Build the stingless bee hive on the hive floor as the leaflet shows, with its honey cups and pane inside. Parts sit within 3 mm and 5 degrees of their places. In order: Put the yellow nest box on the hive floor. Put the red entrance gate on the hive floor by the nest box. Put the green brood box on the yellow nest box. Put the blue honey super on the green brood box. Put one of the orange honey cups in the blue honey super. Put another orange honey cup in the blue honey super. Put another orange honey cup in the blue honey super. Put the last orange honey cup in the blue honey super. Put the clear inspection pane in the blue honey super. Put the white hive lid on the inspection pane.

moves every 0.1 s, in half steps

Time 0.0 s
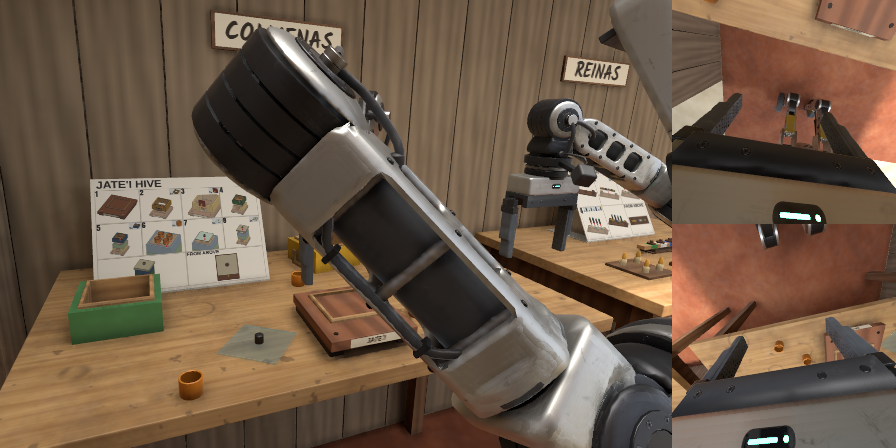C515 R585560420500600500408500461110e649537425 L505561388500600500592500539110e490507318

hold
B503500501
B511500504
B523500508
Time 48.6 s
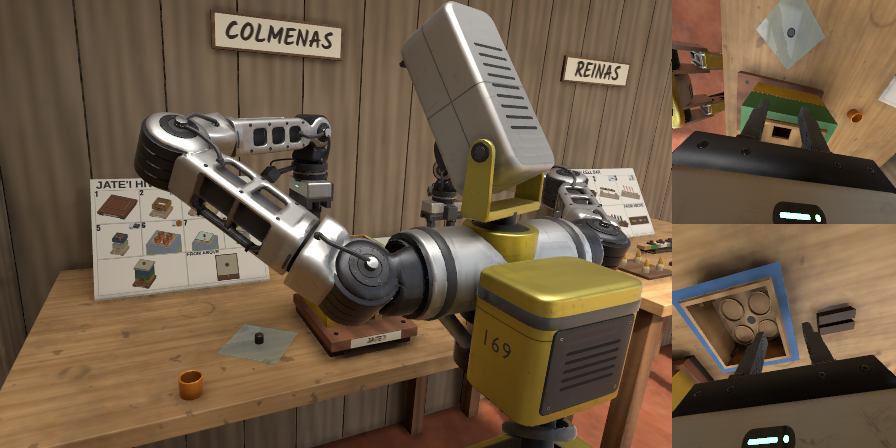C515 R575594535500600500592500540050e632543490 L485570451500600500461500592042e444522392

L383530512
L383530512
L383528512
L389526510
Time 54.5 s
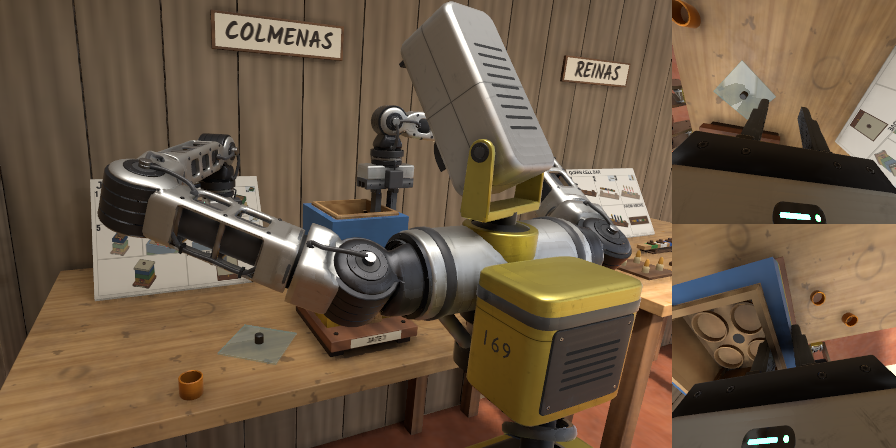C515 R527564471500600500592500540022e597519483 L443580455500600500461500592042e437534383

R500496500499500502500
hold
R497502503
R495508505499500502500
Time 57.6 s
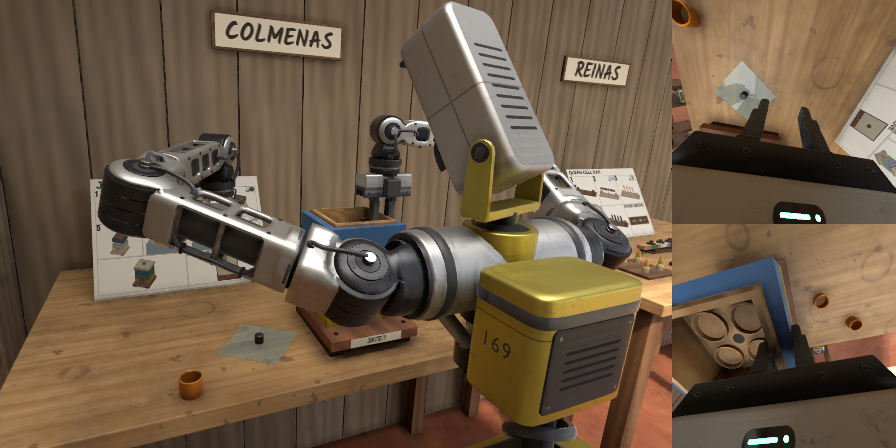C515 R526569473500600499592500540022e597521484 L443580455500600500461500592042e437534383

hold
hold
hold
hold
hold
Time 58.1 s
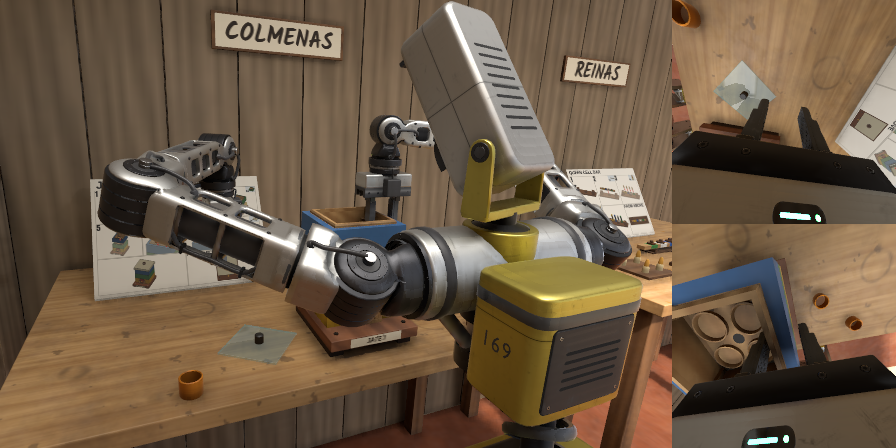C515 R526568473500600499592500540040e597521484 L443580455500600500461500592042e437534383

R500484500
R502466501
R503444503
R512430505500496500500
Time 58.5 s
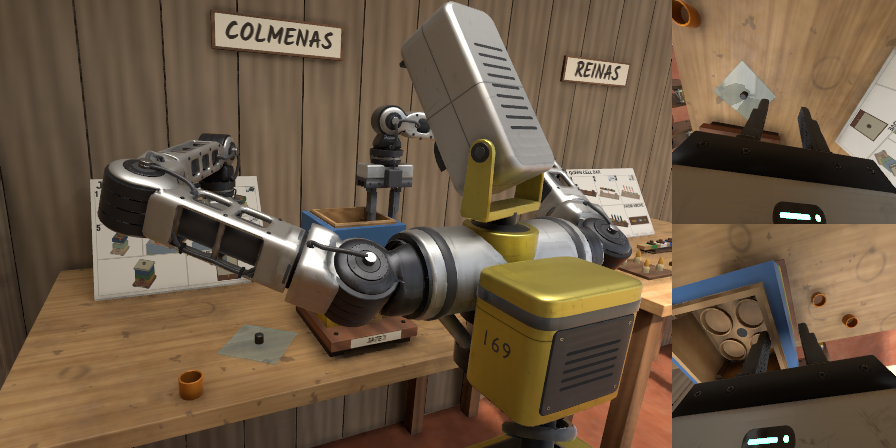C515 R526562473500600499592501540040e597519483 L443580455500600500461500592042e437534383

R537436508502484500500
R565454513504470501500
R587472518507456504500
R595488518508446506522e603504502
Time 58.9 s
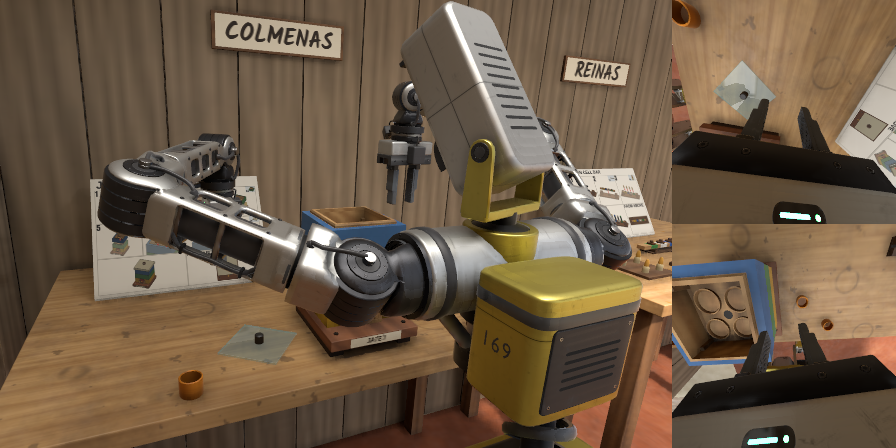C515 R538551476498600502582500558040e608517483 L443580455500600500461500592042e437534383

R582518515508442506500e599516503
R560550510506440507500e581540511
R532582505506440507500
R512602499504444507500
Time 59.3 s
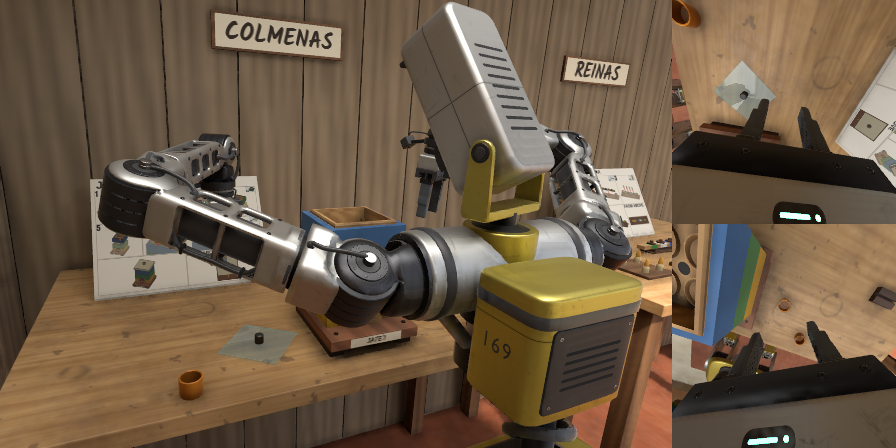C515 R552561478490599505549500587062e626525485 L443580455500600500461500592042e437535383

R501614496504446509500
R501618496502446510500
R503616495500446510500
R503610497500450508500e529562508
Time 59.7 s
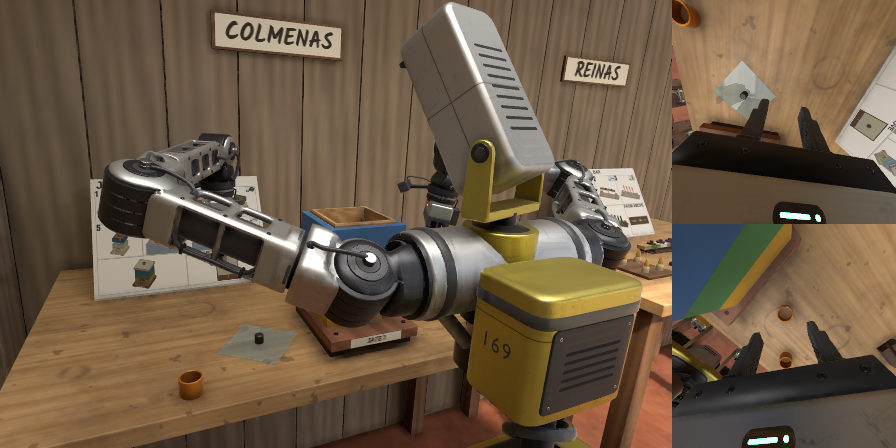C515 R552586477482598501510501599062e633541489 L443580455500600500461500592042e437535383

R501594498499460506500
R500574498499472506500
R498552500501484504500
R497536503
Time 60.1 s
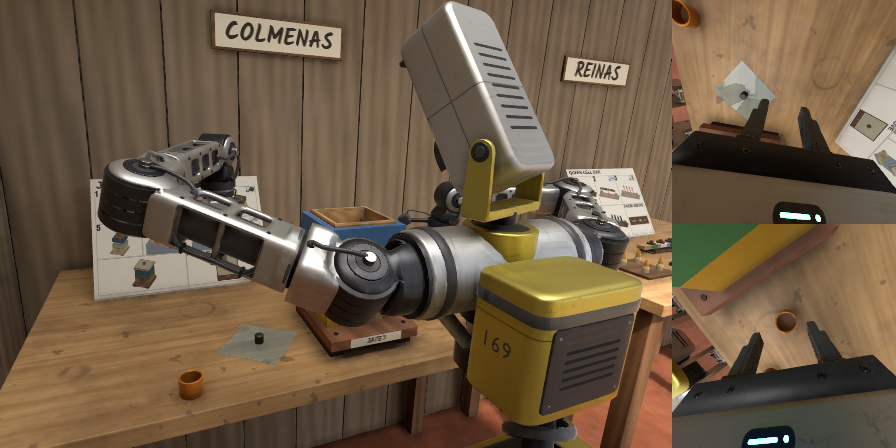C515 R552602477478598497487500599062e636550490 L443580455500600500461500592042e437534383

R496518501500498500500
hold
R500500500
hold
hold
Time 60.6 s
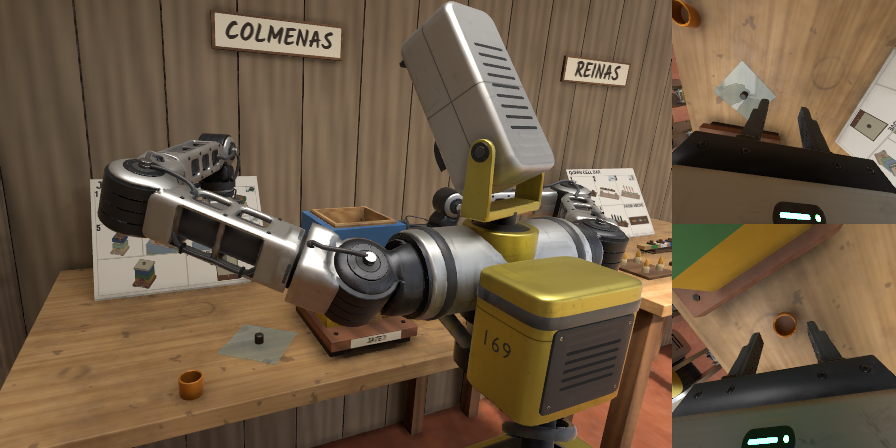C515 R552605477478598497486500599062e635551490 L443580455500600500461500592042e437534383

R498514500
R497526503
R497534503
R500534502
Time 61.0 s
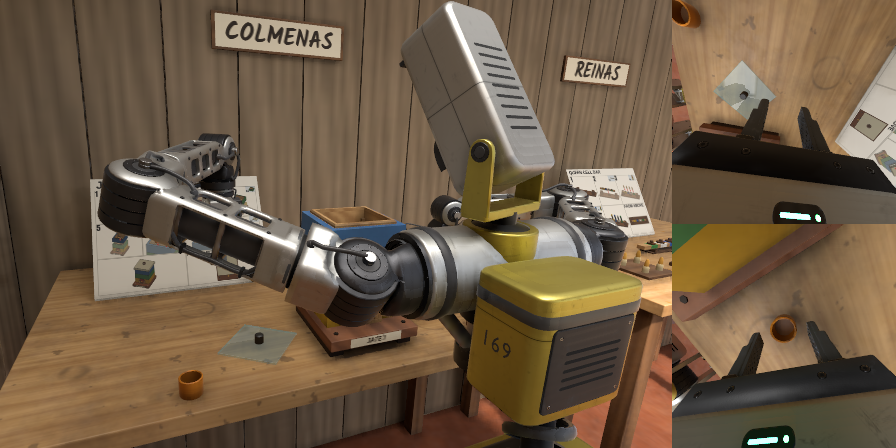C515 R551610477478598497486500599062e635553491 L443580455500600500461500592042e437534383

R502528501
R500518502
R500510500
hold
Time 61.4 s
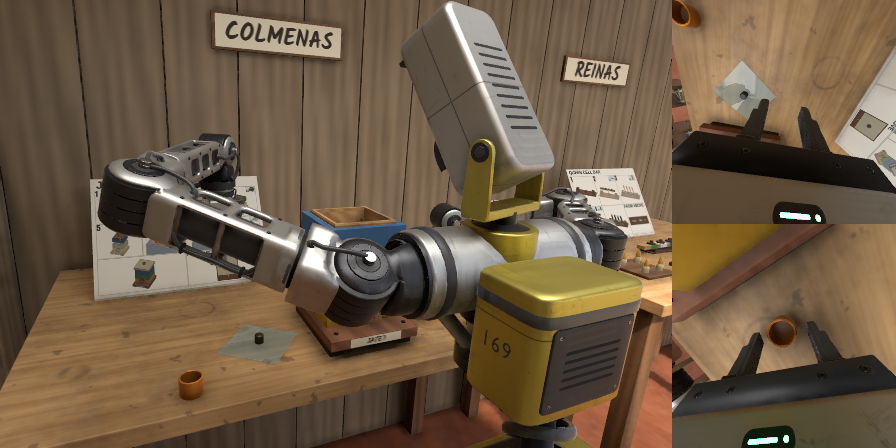C515 R552614477478598497486500599062e635555491 L443580455500600500461500592042e437534383

R500500500
R500500500500500500460
R500500500500500500460
R500500500500500500460
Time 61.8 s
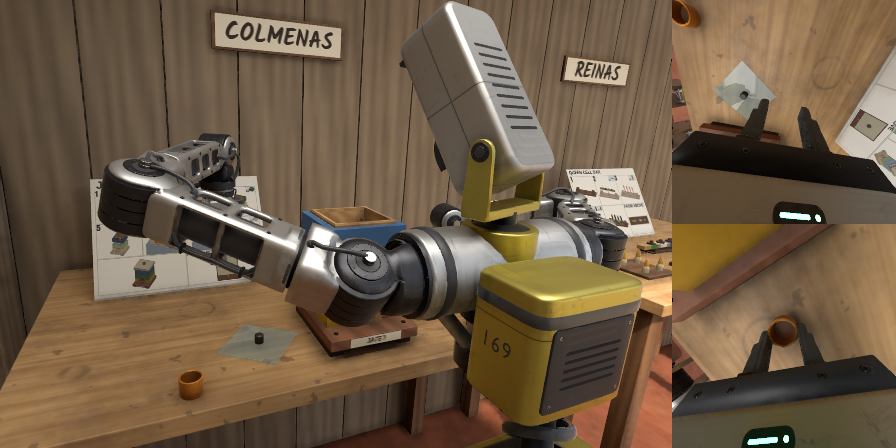C515 R552614477478598497486500599036e635555491 L443580455500600500461500592042e437534383

R500500500500500500465
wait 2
R500484500
R498466500500502500500
R496440501500506500500
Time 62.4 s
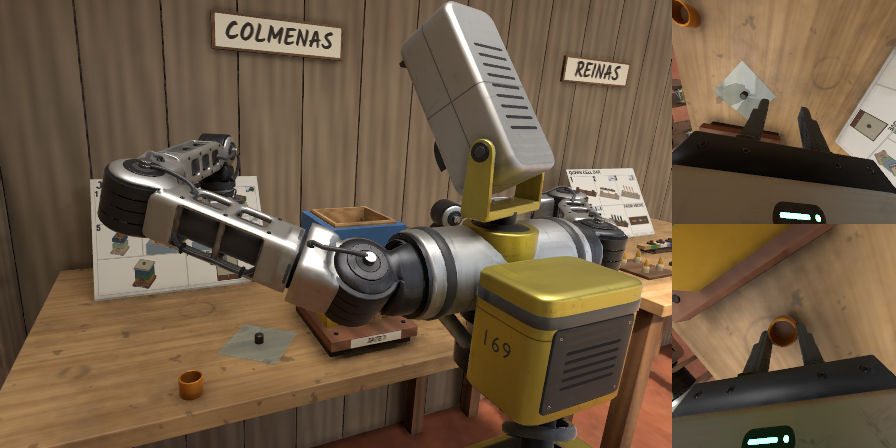C515 R551611477478598497487500599035e635554491 L443580455500600500461500592042e437534383

R497420503500510500500e497456497
R496402501500512500500e497446495
R498390499500514500500e496446493
R500382500500516500500e493444489
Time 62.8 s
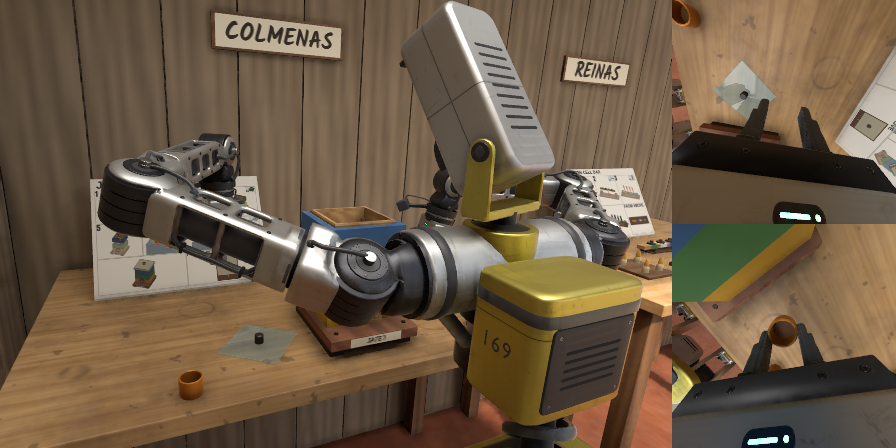C515 R551590478478597499496500600035e634544490 L443580455500600500461500592042e437534383

R503378503500516500500
R502378501500516500500
R498380500500516498500
R485386497500516498500
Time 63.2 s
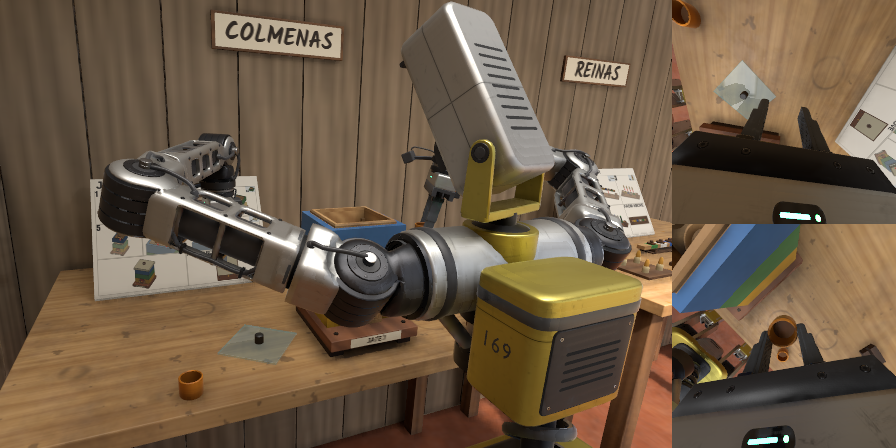C515 R551564478478598502508500600035e631532487 L443580455500600500461500592042e437535383

R466400494500518500500
R437428486500518500500e431440486
R408454479500518500500
R387478476500516500500
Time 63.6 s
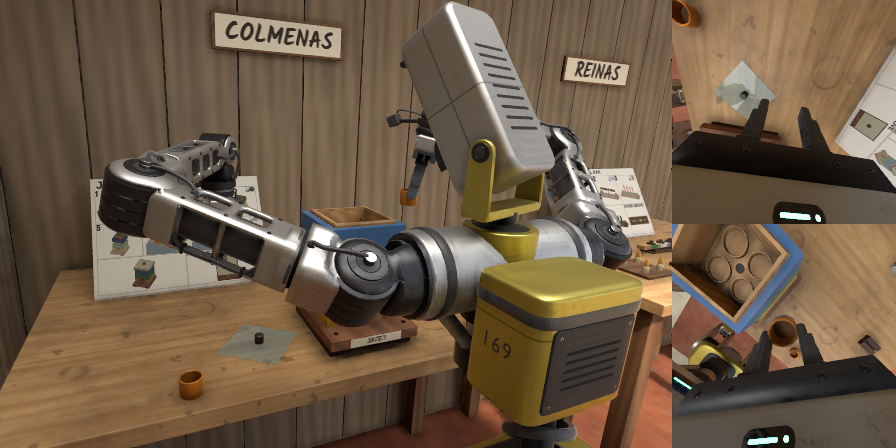C515 R538547475479598504521501598035e616519484 L443580455500600500461500592042e437534383

R377494476500516502500
R379498476500516502500
R385496476500516502500
R400500479500512502500
